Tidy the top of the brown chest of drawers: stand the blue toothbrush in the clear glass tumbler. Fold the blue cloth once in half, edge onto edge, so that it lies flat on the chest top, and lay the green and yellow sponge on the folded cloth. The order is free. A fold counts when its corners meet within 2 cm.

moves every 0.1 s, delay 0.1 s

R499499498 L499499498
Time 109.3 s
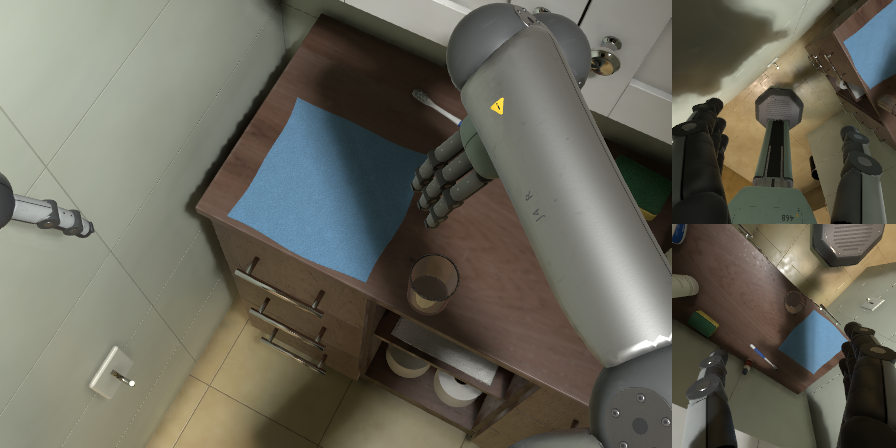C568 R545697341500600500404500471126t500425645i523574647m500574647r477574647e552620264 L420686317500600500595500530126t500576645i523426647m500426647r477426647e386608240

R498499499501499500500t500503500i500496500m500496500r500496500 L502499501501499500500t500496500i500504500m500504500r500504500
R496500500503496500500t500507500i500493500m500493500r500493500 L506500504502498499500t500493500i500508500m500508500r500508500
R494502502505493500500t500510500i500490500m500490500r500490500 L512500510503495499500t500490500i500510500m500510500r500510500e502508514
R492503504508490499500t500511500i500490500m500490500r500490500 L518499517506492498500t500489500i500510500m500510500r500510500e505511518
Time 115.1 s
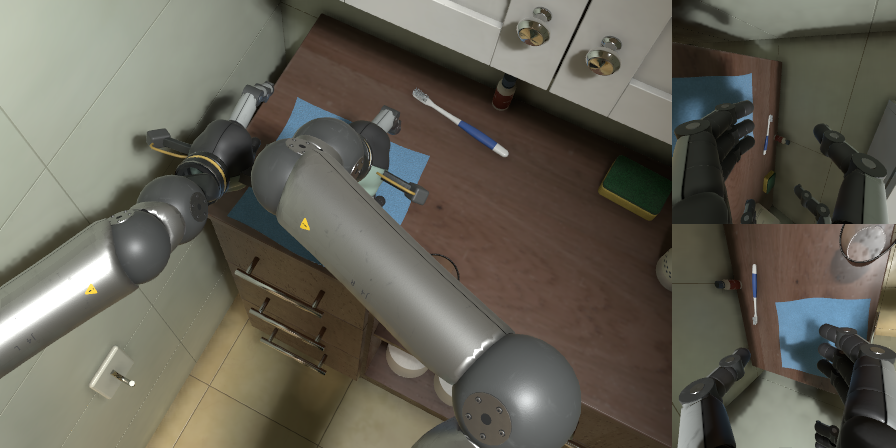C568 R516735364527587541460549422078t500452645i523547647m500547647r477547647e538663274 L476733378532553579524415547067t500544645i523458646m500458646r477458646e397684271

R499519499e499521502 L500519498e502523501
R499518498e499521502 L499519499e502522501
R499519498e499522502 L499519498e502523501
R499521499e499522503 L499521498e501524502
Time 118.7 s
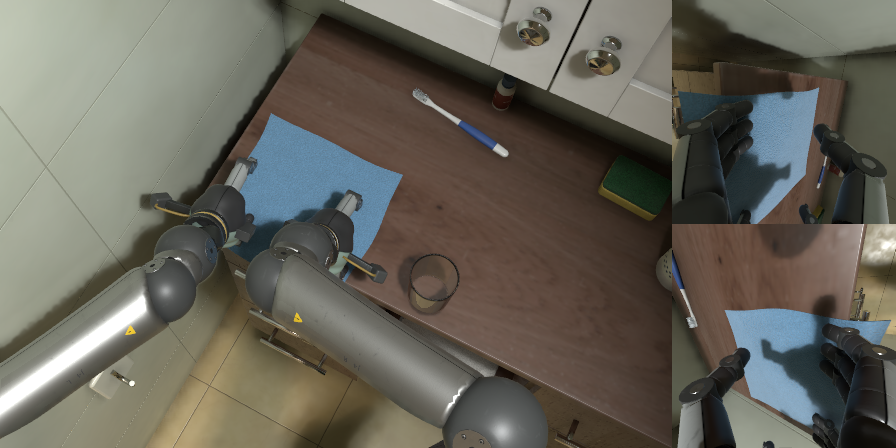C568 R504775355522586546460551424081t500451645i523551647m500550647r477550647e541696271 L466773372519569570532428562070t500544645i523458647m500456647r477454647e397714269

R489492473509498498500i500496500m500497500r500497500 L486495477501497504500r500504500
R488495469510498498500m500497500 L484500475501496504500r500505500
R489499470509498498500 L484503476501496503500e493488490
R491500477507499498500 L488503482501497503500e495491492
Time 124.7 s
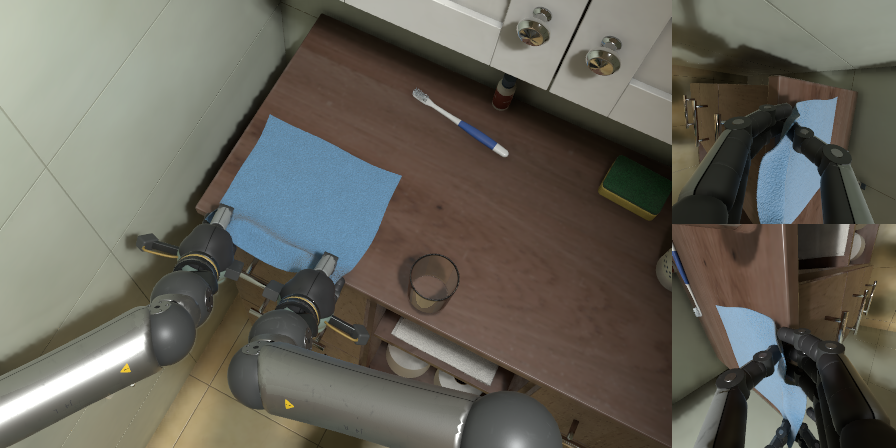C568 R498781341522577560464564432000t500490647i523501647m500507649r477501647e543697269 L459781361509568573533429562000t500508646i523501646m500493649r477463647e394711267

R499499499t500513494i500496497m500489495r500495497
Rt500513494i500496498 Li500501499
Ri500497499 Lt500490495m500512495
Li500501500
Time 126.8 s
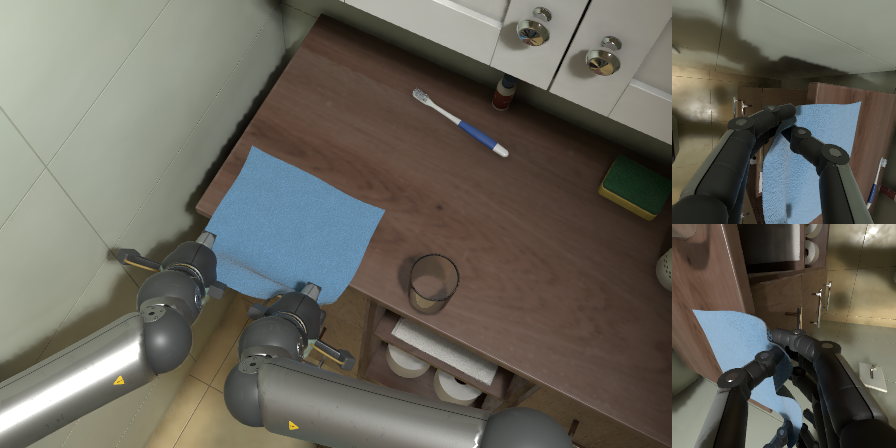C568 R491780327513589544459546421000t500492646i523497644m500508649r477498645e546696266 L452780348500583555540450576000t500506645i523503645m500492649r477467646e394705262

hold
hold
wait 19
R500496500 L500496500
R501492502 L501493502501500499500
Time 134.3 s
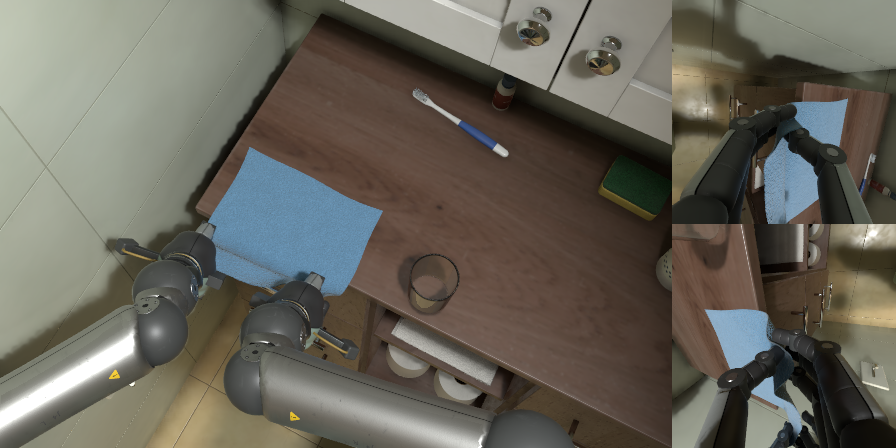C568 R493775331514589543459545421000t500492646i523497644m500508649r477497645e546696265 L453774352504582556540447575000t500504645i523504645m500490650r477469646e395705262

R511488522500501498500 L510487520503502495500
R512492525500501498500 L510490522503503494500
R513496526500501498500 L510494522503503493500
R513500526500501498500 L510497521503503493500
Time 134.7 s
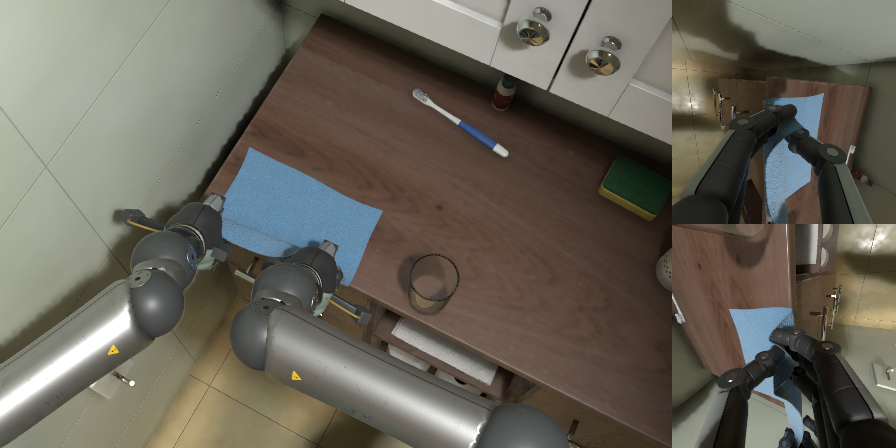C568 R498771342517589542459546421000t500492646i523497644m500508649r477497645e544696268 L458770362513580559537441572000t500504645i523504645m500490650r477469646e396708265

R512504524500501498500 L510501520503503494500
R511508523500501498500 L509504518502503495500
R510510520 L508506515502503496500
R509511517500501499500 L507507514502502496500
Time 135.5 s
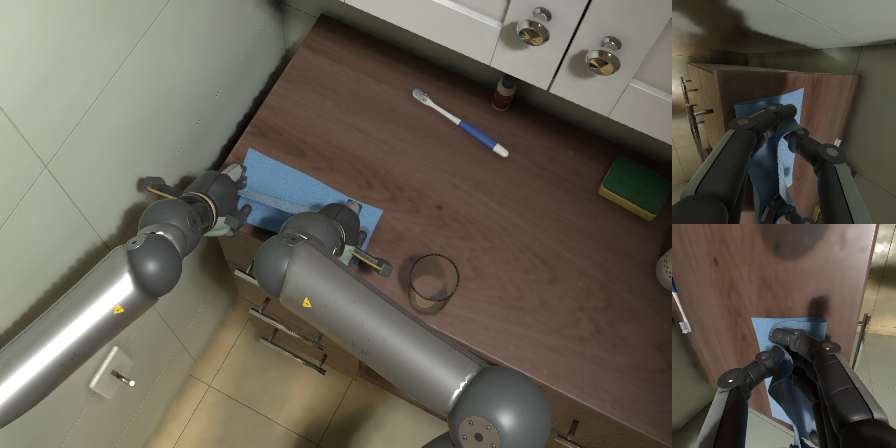C568 R507779359521588542459547422000t500492646i523497644m500508649r477497645e542700276 L465774375525576560535435567000t500503645i523504645m500490651r477469646e398718272

R501501501 L500501501
R500500500
hold
hold
R498497497 L499498497
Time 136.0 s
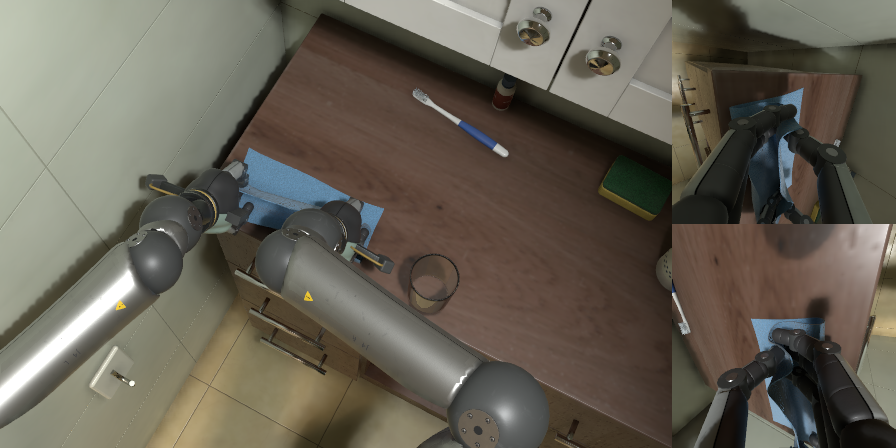C568 R507780359522588541459547421000t500492646i523497644m500508649r477497645e542701278 L465775375526576560535435567000t500503645i523504645m500490651r477469646e399719272

R497495494 L498497496
R495492490 L496495494499500501500
R493489486 L495493491498500501500
R490488482 L495492489498500501500
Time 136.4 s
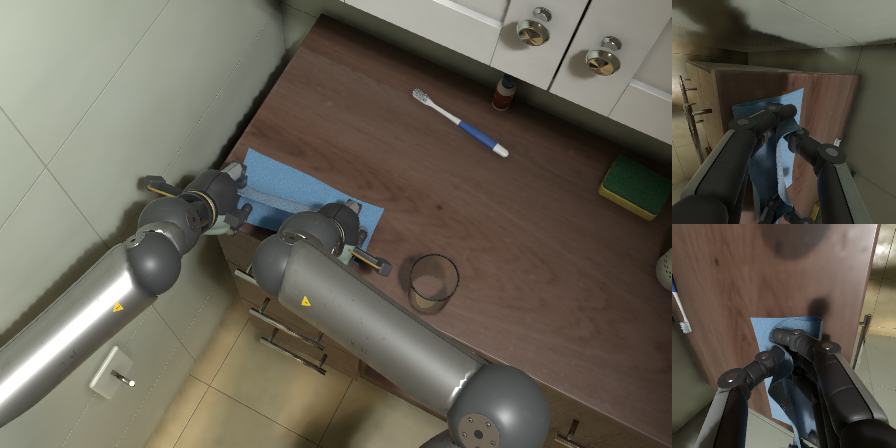C568 R505778357522588541459547421000t500492646i523497644m500508649r477497645e542699275 L464774374525577559536436568000t500503645i523504645m500490651r477469646e398717271

R489489480 L494493488498500502500
R489492480 L493494488498499502500
R490493481 L494495489498499502500
R492496486 L496496491
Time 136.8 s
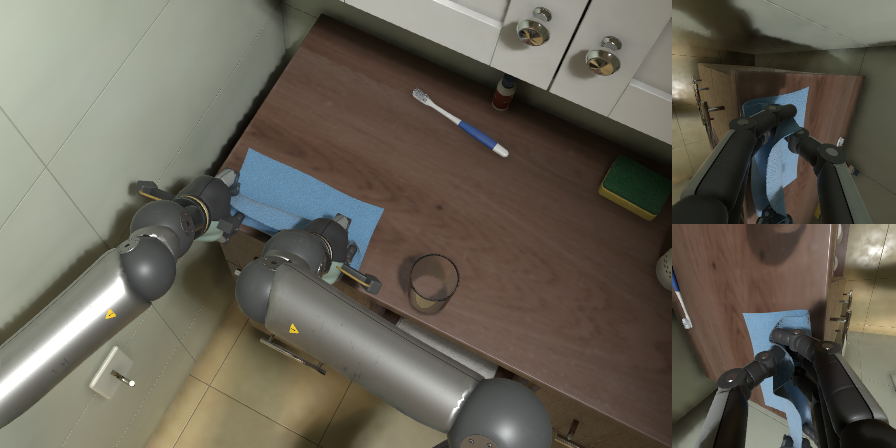C568 R501774349522588542459547422000t500492646i523497644m500508649r477497645e541696271 L462771369523579557537439570000t500504645i523504645m500490651r477469646e396714269

R494497491 L498498494
R498499497 L500499500
R501501502 L502500505501500499500
R504503507 L505502509503501497500
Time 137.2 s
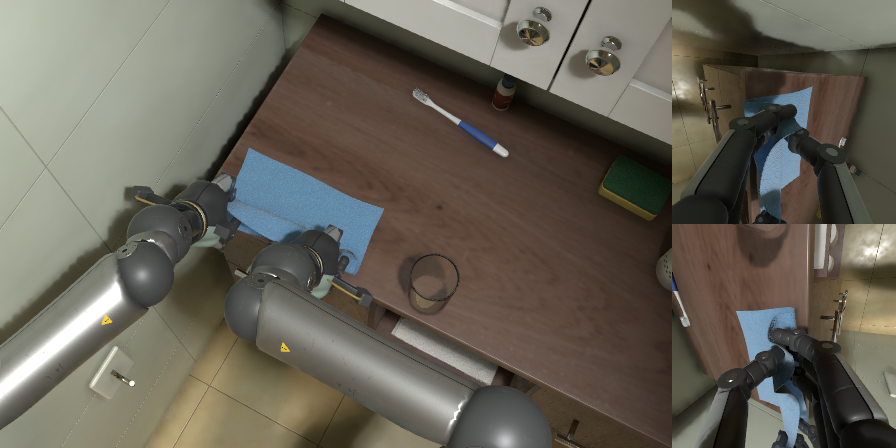C568 R499773346522588541459547422000t500492646i523497644m500508649r477497645e541696271 L461771368522579557537439570000t500504645i523504645m500490651r477469646e397714269

R506504510r500499500 L507503513505501497500
R507506513 L507503516505500497500
R508508513 L508505516505500497500
R508509512 L508506514504501497500
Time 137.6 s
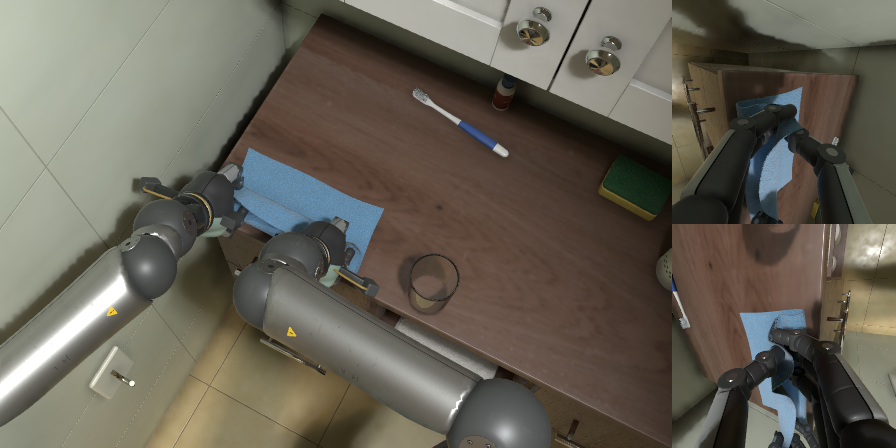C568 R502776351522589541459546421000t500492646i523497644m500508649r477497645e541698274 L465773375526575561535434566000t500503645i523504645m500490651r477469646e398718272

R506508510 L506506511504500498500
R504506507 L504504507
R502503504 L502503504502500499500
hold
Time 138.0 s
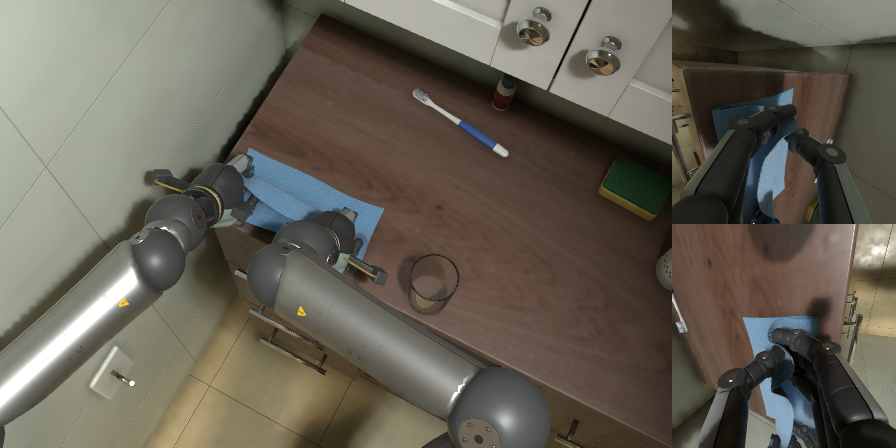C568 R505779356522589541459546421000t500492646i523497644m500508649r477496645e542700276 L468775380527571565533430563000t500503645i523504645m500490651r477469646e400721274

hold
R500499499
R500499499 L500498499
hold
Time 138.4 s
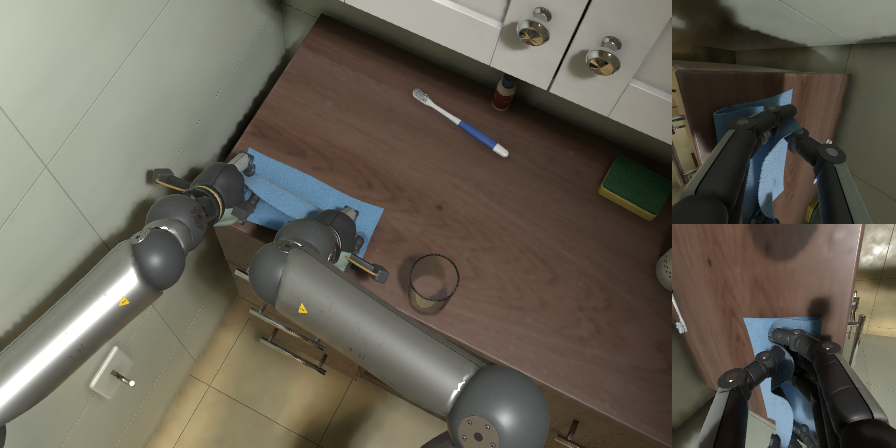C568 R505780356522588541459547422000t500492646i523497644m500508649r477496645e542700276 L468775380528571565533429563000t500503645i523504645m500490651r477469646e400722274

hold
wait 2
R501499500 L499499500
R502499501 L498499501
hold
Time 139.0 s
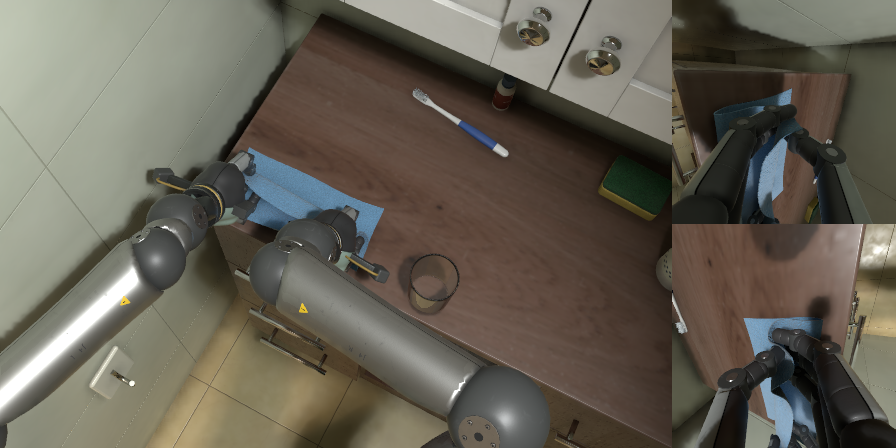C568 R506780356522588541459547422000t500492646i523497644m500508649r477496645e542700276 L468775380528571565533429562000t500503645i523504645m500490651r477469646e400722274

Le498509505
Le496515508
Le497515508
R500498500t500508496i500503501m500491496r500502500 L499498500t500494497i500497501m500512495r500501500
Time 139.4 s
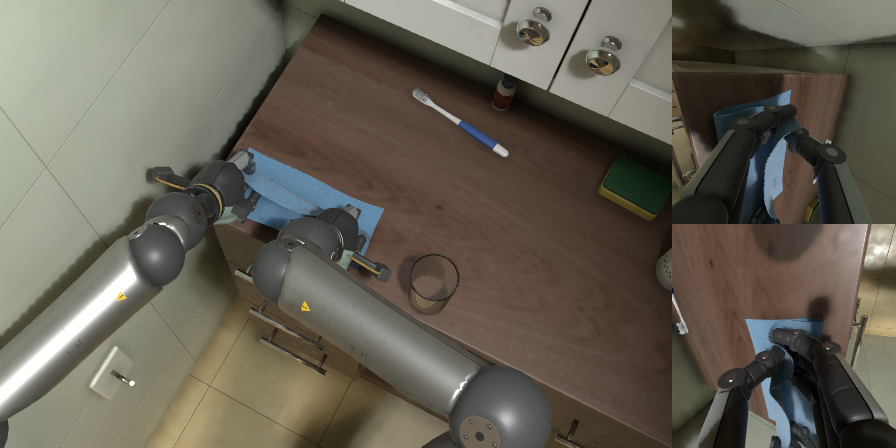C568 R506780357522588541459547421000t500492646i523497644m500508649r477496645e542700276 L467775381528571565533429562000t500503645i523504645m500490651r477469646e398726276

R502498501t500497498i500513502m500501497r500512502 L500497501t500506499i500487502m500502496r500504500
R502498502t500487499i500515501m500511497r500517501 L500497501t500517500i500479501m500489497r500508500
R502497502t500484500i500520501m500513498r500522501 L500497501t500520500i500477501m500487497r500508500
R501497502t500485501i500517501m500513499 L500497500t500519500m500488497
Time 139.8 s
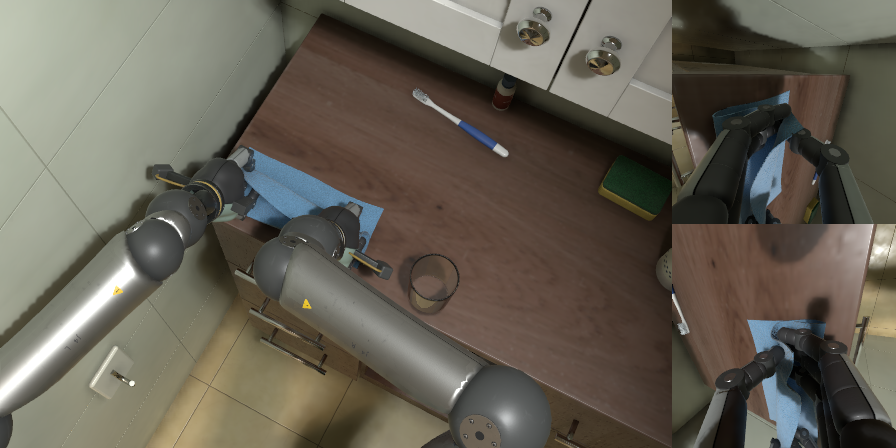C568 R507779358522588541459547421007t500488644i523508646m500512647r477508646e542700276 L467775382528571565533429563007t500511644i523491646m500486648r477474646e399727276

R500497501t500491500i500512501m500507500r500511501 L500497500t500510500m500494499
R500497501t500496500 L500496501
R501497501 L501496501
R502498502 L502497501m500501500
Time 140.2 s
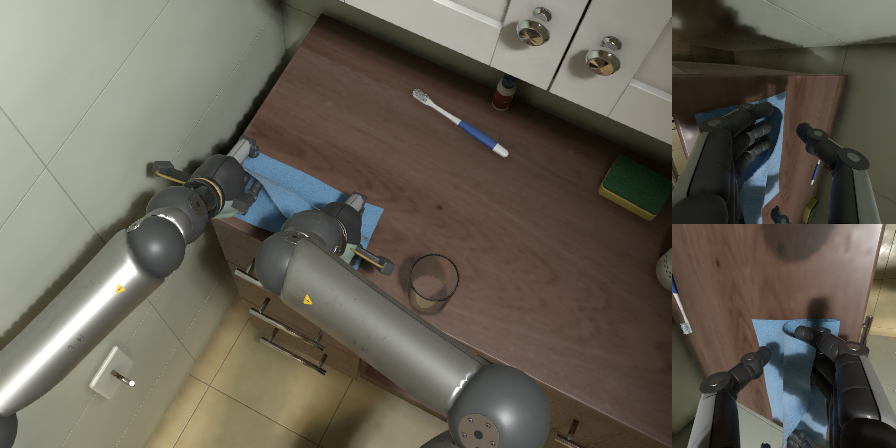C568 R507778359522588541459547422028t500476645i523522647m500522646r477521647e542700276 L468774383528571565533429563029t500524645i523479647m500477646r477478646e401727276

R502497504r500501500 L502498502501500499500m500501500
R503497508501500500500 L502499505503500498500
R505497511502500499500 L503500509505500497500
R507498514503500498500 L506501512507500497500
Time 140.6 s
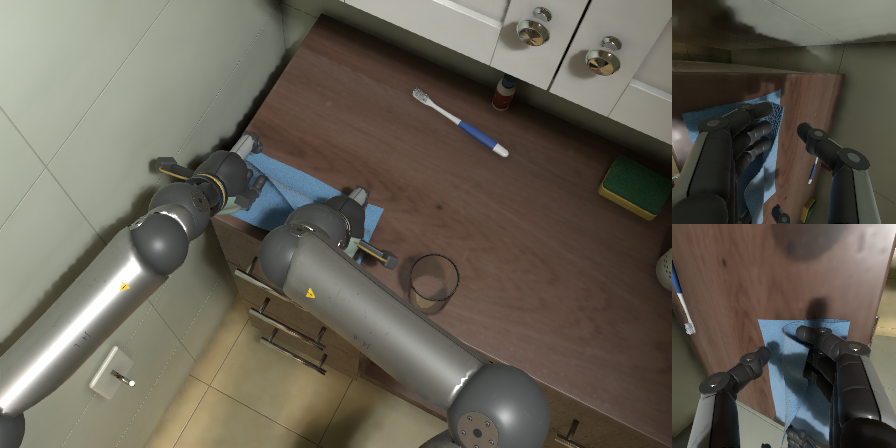C568 R509778362522588542459547422028t500476645i523522647m500522646r477522647e541700277 L469773385529568567532427561028t500524645i523478647m500478646r477478646e402728277

R509498516503500498500 L507501512508500496500
R509496515503500499500 L506500511507500496500
R506492513503500499500 L504496510507500496500
R503484507 L503487505505500497500
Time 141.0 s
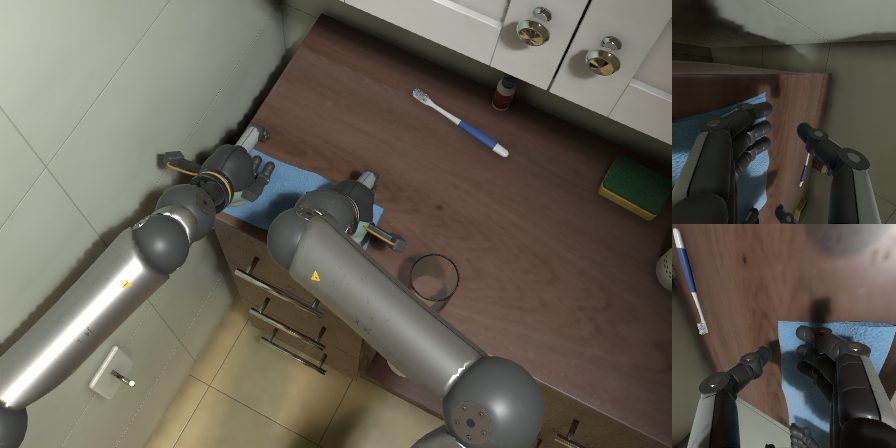C568 R513777369524586545460551424028t500476645i523522647m500522646r477522647e540701279 L472774391533559573528420553028t500524645i523478647m500478646r477478646e401732279

R500476500501500499500 L500478499
R496470491 L496470490500499502500
R492468483e497491489 L491468482497498504500
R490472480 L490471480495497505500
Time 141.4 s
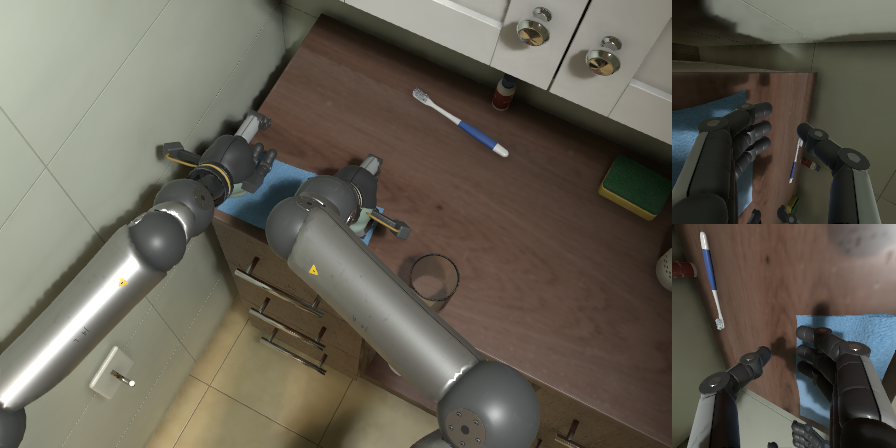C568 R512767368524585547461553424028t500476645i523522647m500522646r477522647e539697275 L472764390532558575528419551028t500524645i523478647m500478646r477478646e401726276

R491480483 L491480483495497504500
R494489489 L495490489497498503500
L496496495
hold
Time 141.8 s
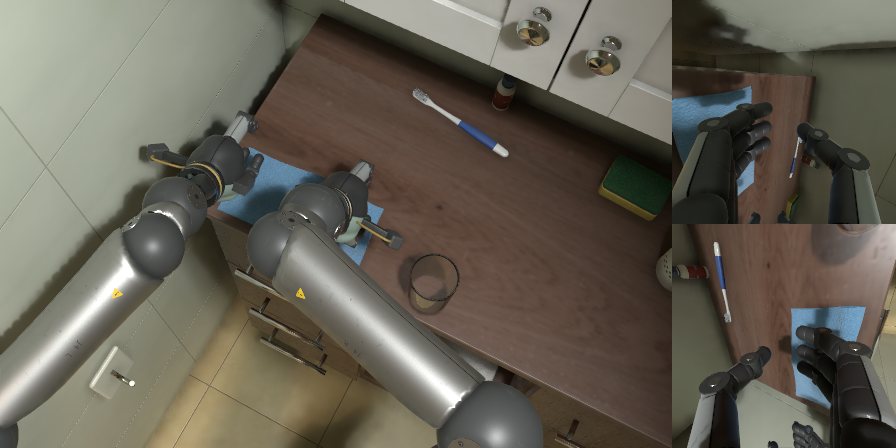C568 R509759362524585547461553425028t500476645i523522647m500522646r477522647e538695271 L469757384526564573530423557028t500524645i523478647m500478646r477478646e403721273

L499499499
hold
R502497498502501500500t500496500i500504500m500504500r500504500 L499496497
R506494499504503501500t500493500i500507500m500508500r500507500 L497492496
